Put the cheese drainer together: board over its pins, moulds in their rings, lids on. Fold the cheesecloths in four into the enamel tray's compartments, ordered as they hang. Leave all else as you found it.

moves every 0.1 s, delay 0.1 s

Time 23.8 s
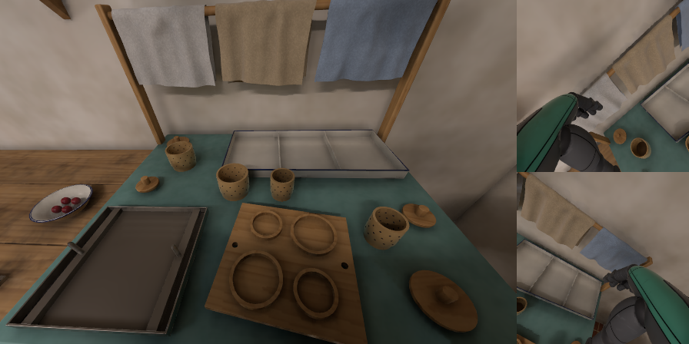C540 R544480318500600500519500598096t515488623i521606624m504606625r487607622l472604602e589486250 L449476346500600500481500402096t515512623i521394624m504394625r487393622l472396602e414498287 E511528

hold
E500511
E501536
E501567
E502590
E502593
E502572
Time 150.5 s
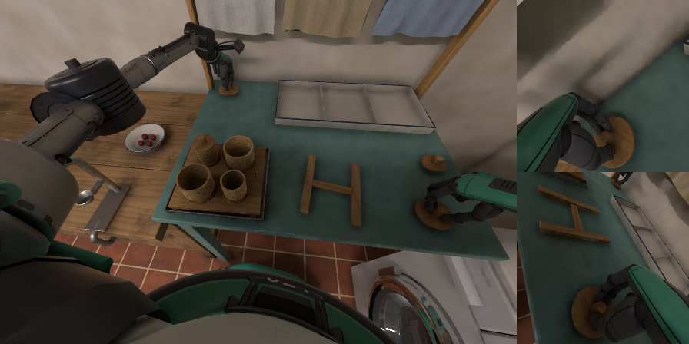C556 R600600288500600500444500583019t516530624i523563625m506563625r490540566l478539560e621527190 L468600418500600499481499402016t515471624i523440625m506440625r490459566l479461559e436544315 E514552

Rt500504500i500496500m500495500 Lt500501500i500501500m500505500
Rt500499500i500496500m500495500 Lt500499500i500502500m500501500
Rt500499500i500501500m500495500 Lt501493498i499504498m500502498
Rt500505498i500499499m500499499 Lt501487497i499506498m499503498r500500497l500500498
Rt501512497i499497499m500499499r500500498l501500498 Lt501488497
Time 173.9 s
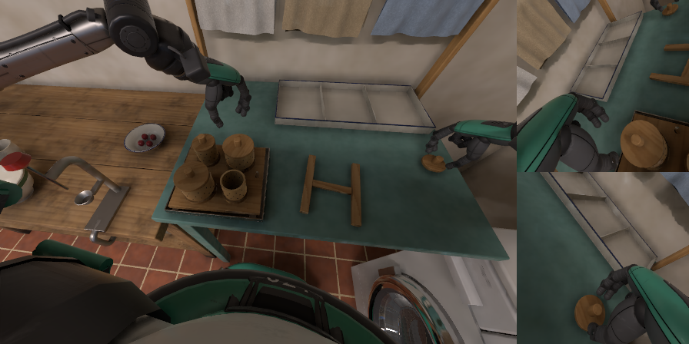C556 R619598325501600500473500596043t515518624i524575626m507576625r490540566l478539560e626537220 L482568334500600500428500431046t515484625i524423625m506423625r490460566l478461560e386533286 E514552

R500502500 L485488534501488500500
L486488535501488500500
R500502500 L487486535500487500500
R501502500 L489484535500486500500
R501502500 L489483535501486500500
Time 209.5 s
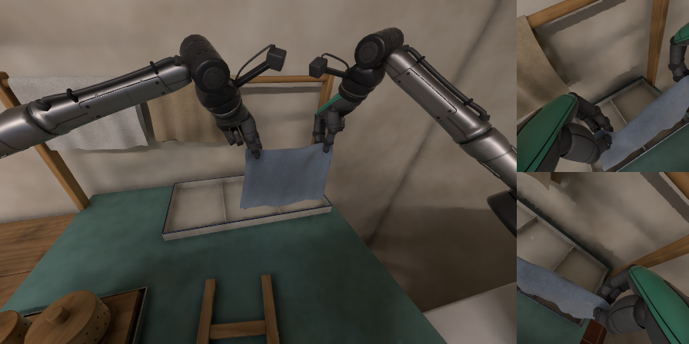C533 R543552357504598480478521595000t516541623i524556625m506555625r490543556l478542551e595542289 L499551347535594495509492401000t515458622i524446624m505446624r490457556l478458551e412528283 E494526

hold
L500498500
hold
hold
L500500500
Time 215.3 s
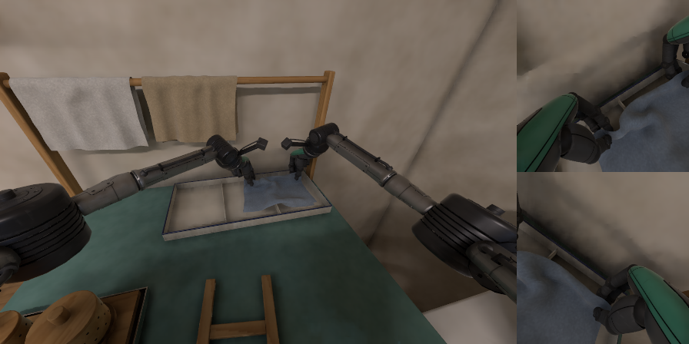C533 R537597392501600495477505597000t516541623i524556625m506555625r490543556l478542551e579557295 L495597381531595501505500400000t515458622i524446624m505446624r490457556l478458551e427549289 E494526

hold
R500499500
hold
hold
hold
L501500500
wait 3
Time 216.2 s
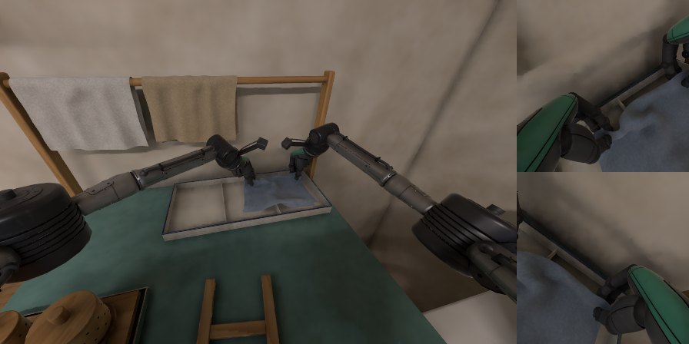C533 R537597392501600495477505597000t516541623i524556625m506555625r490543556l478542551e579557295 L495597381531595501505500400000t515458622i524446624m505446624r490457556l478458551e427549289 E494526

hold
Rt500508497i499497499m500497498 Lt501495498i499502499m500501499r500500501l500500501
Rt500494500i500508500m500508500r500498503l501499503 Lt500508501i500491501m501490501r500501504l501501503
Rt499478501i500520501m500521501r500498507l501497505 Lt500523502i500480501m501478502r500502508l501502507
Rt499472501i500524501m500522501r500498508l500498505 Lt500529502i500476501m501475502r500501506l501502505
Rm500518501r500499506l500499503 Li500481500l500501503
Rm500508500r500499503l500500502 Lr500500502l500500502
Rr500500502 Li500497500r500500502
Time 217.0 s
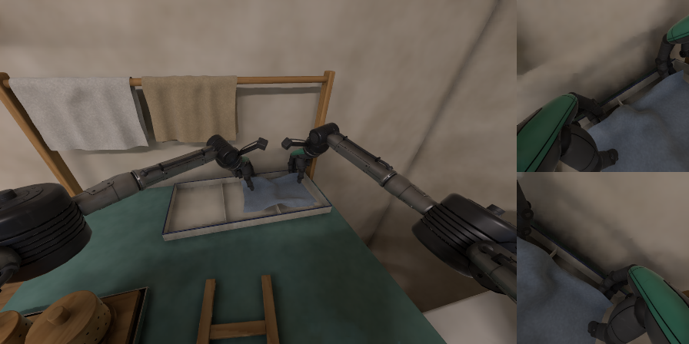C533 R537597392501600495477505597046t515517624i523578626m506577625r490541564l478539556e579557295 L495597381531595501505500400046t515483624i524423625m507422626r490459563l479461557e427549289 E494526

Rr500500501l500500502
Lr500500502l500500501
Rl500500502 Lr500501501
Ll501500501
Rl501500501
hold
R500499500 L500498499
R500497500 L500497499e498495501
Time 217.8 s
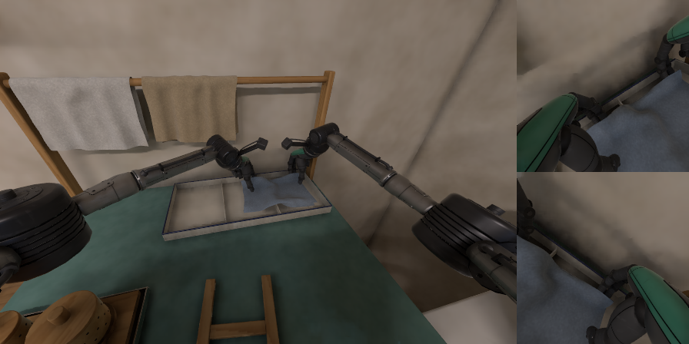C533 R537597392501600495477505597052t515513624i523581626m506580626r490540566l479539560e579557295 L495597381531595501505500400053t515487624i524420625m507420626r490460566l479461559e427549289 E494526

R499494499501499499500e502496501 L500494499500501500500
R498490499501497498500e503494501 L499492499500503501500
R497485499502496498500e502492501 L499487498501504501500
R496486498502494498500 L498487496501505502500
R493486498502492498500 L498486495501507502500
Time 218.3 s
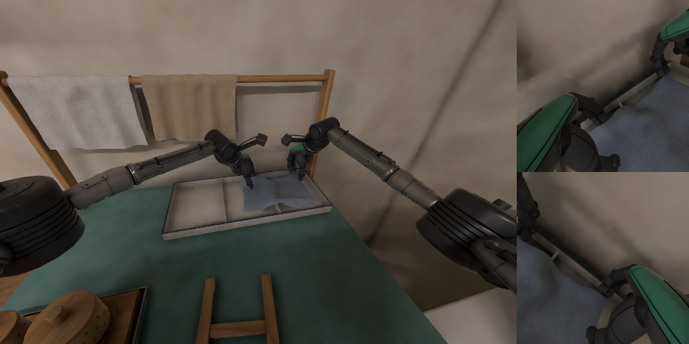C533 R536593391503600497473504596052t515513624i523581626m506580626r490540566l479539560e580555295 L494593380530595501501500400053t515487624i524420625m507420626r490460566l479461559e426546289 E494526

R491490498502489498500 L498491492501509502500
R489493498503486498500 L497494490501511503500
R488496498504484498500 L497496488501512503500
R487498497504483498500 L496498488502513503500
R487499497504482499500 L496499487502514503500
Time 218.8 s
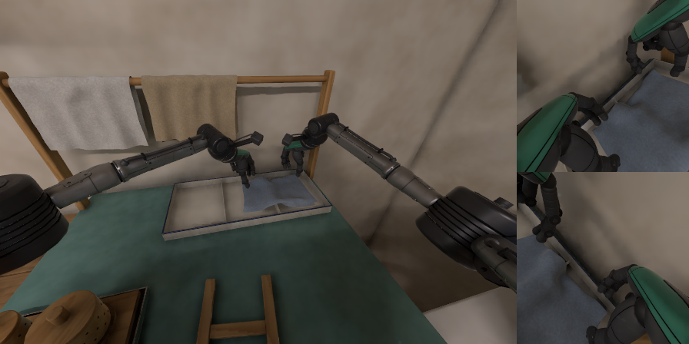C533 R531589391507600503453501588052t515513624i523581626m506580626r490540566l479539560e579554296 L493589376525597498484502401053t515487624i524420625m507420626r490460566l479461559e422544287 E494526

R487500497504482498500 L495499487502514504500
R487501498504483498500 L496499487502513504500
R486501497503483498500 L496499487502513504500
R486501497503482498500 L496499487501514503500
R486500497504482498500 L496499487501514503500
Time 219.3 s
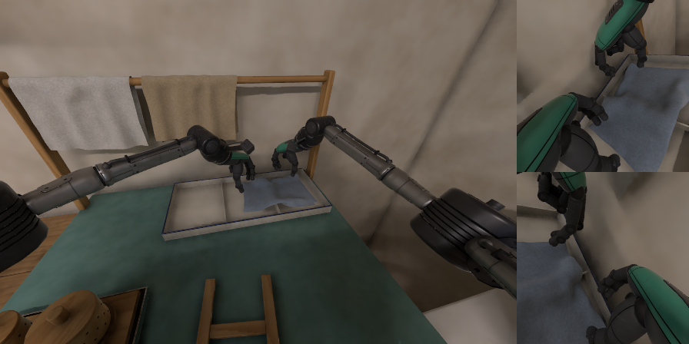C533 R524589390509599512428498569052t515513624i523581626m506580626r490540566l479539560e578556296 L490589369518598497461504408053t515487624i524420625m507420626r490460566l479461559e416545285 E494526

R487500497504482499500 L496500487502513504500
R488500497503482499500 L495500487502513504500
R487500497503482498500 L495500487502514503500
R487499498504483498500 L495500488502514503500e492498496
R486499497504483498500 L496500487502513504500
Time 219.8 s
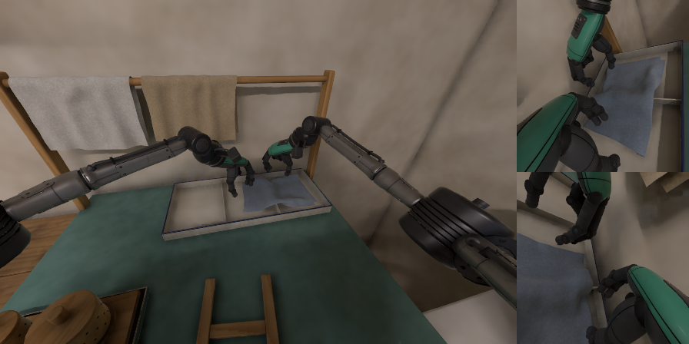C533 R518589389507598521410497543052t515513624i523581626m506580626r490540566l479539560e574556297 L488589363511599497440504420053t515487624i524420625m507420626r490460566l479461559e411546283 E494526

R487499497504482498500 L496499487502513504500
R488500496504482498500 L497500486501514504500
R488500496504483498500 L496500487501514503500
R488500497503483498500 L496500487501513503500
R488500497503484498500 L496500488502511503500
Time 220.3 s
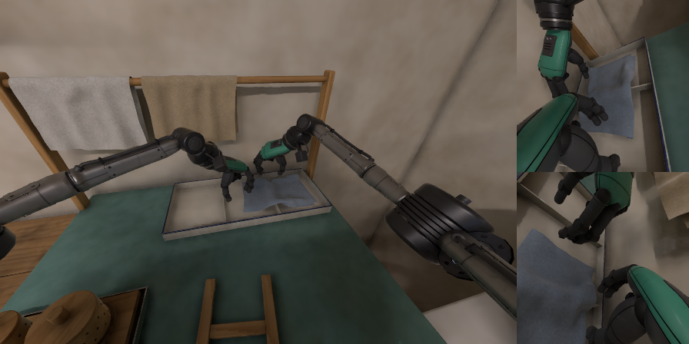C533 R511590388502596529401498514052t515513624i523581626m506580626r490540566l479539560e568555299 L485589356504600498422502437053t515487624i524420625m507420626r490460566l479461559e408546281 E494526

R490499498503487499500 L497500490502510503500
R493500498502490499500 L498500493501508502500
R496500500501494499500 L498499496500505501500
R498501500501497499500 L499499498500502501500
R499500500500499500500
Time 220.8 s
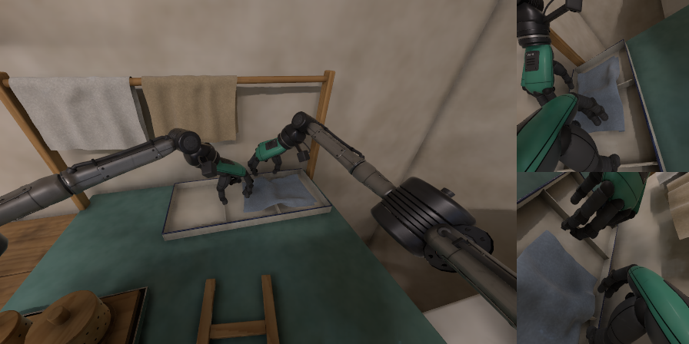C533 R507590388499595532400500495052t515513624i523581626m506580626r490540566l479539560e562553300 L484589353500600500415500448053t515487624i524420625m507420626r490460566l479461559e406547280 E494526

hold
hold
hold
R499500500t500502501i500498500m500498500 L500500500500501500500t500497500i500502500m500502500
R498501500t501504500 L501500501501502500500t500495500m500503499
R492501499499502500500t500502500 L504502502502504501500t500498500m500502500
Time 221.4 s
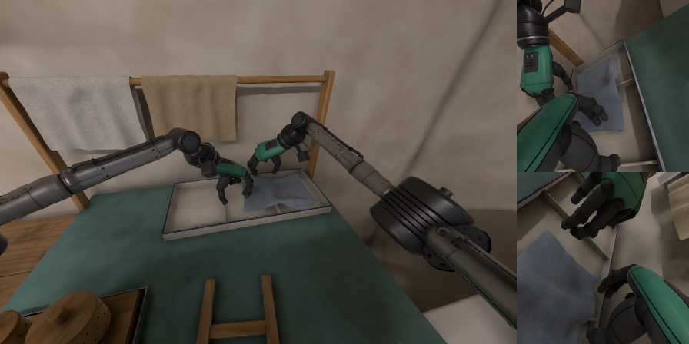C533 R507590388498595532400500495051t515514625i523580626m506579626r490540566l479539560e562553300 L484589353500600500414500449051t515486624i524421625m507421626r490460566l479461559e406547280 E494526

R487502499498503501500 L506503503502506501500
R479503498497505502500 L509506504503510502500
R475505498497506502500 L511507505505512502500
R473506497496506501500 L513509505506513502500
R475506497497506501500 L512509505505512502500
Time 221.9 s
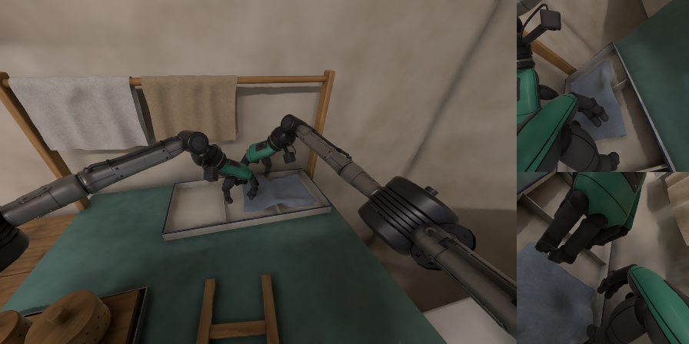C533 R499591387499596529400498501048t515515624i523579626m506578626r490540566l479539560e557553300 L487592354498600505408500460048t515485624i524422625m507422626r490460566l479461559e410548282 E494526

R479507497498505501500 L510510504504509502500
R485511497498503501500 L507511503502506501500
R491513499 L505512501501503500500
R495514500 L502512500
R497512500 L501509500
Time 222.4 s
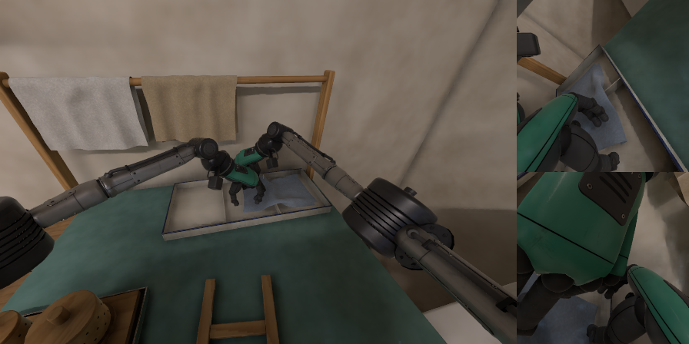C533 R490597386499597524400497508048t515515624i523579626m506578626r490540566l479539560e550554300 L492598357497599511404500474048t515485624i524422625m507422626r490460566l479461559e415551284 E494526

R497509499 L500507500
R498505499 L500504500
L500502500
hold
R500500499
L500500500
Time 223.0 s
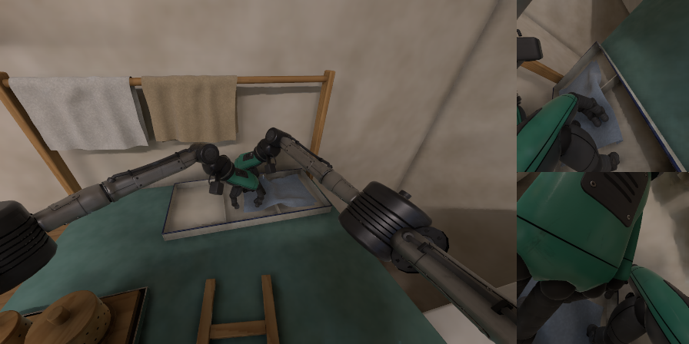C533 R489600385499597524400497508048t515515624i523579626m506578626r490540566l479539560e548555300 L492600357497599511404500474048t515485624i524422625m507422626r490460566l479461559e416553284 E494526

Le500496501
hold
hold
hold
R500500500
R500501501 L500501500
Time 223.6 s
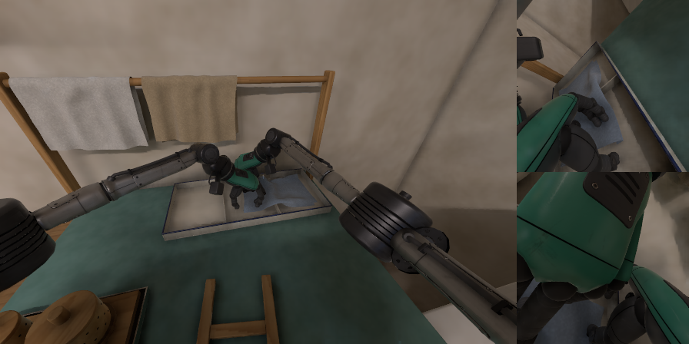C533 R489601385499597524400497508048t515515624i523579626m506578626r490540566l479539560e549555300 L492600357497599511404500474048t515485624i524422625m507422626r490460566l479461559e416552284 E494526

R500502501 L500502500
R500502500 L500503500
R500503500 L500503500
R500503501 L500504500
R500504501
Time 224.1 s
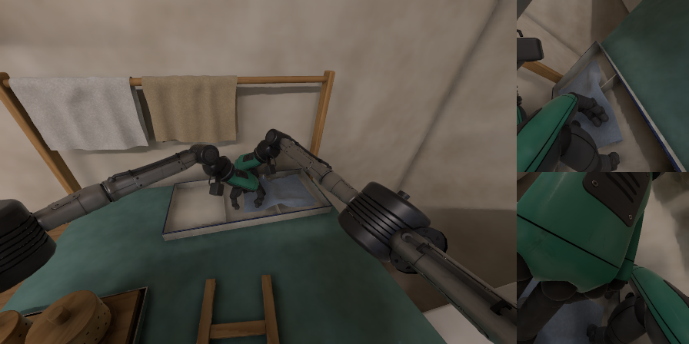C533 R489601386499597525400497508048t515515624i523579626m506578626r490540566l479539560e548555300 L492601357497599512404500474048t515485624i524422625m507422626r490460566l479461559e416552284 E494526

R501504501500501500500i501500500 L500503500500501501500
R501504501 Li500499500
Rt501500500
hold
hold
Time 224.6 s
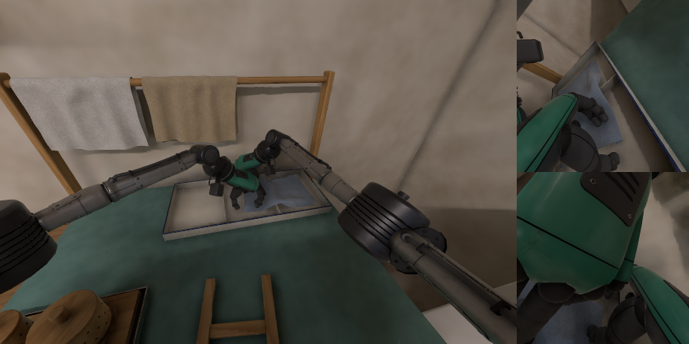C533 R489601386498597525400496509048t514515624i524578626m506578626r490540566l479539560e548556300 L492601357497599512403500474048t515485624i523422625m507422626r490460566l479461559e416552285 E494526

Rt501505500i500495500m500495500 L500503501500500500500t500495500i501504501m500506500
R503504501 L502503501500500499500
R505504500500500500500m500495500 L503503501500500498500i500504500m500506500
R507504500t500504500i500494500m500495500 L503504501500500498500t500496500i500506500m500506500
R507505500t500503500i500494500m500495500 L504503502501500498500t499496500i500506500m500506500
R507505500t500503501m500495500 L504503502m500506500
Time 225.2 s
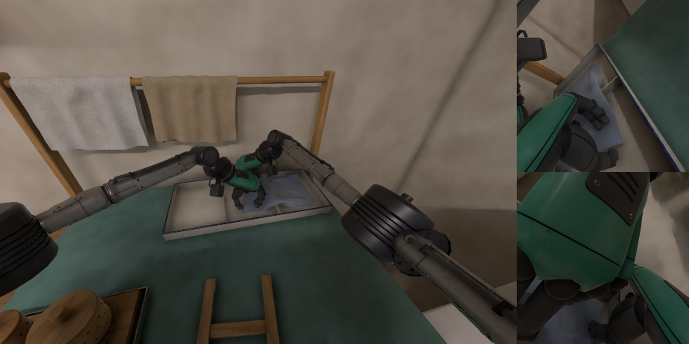C533 R490601386498597525400496509037t515521624i524575626m506571626r490540566l479539560e550556300 L493601358500599513403504474036t515480624i524428625m507430626r490460566l479461559e416553284 E494526

R507505501t500503501i500494500m500495500 L505503502500500500500t500495500i500506500m500506500
R507505501t500504500i500493499m500495499 L505503502t500495500i500506500m500506500
R507505501t500505500i500493500m500494500 L505503502t501495500i500506500m500506500
R507505500t500505500i500493500m500495500 L504504502t501495500i500505500m500506500
R507505500m500495500 L504504502t501494500i500505500m500506500
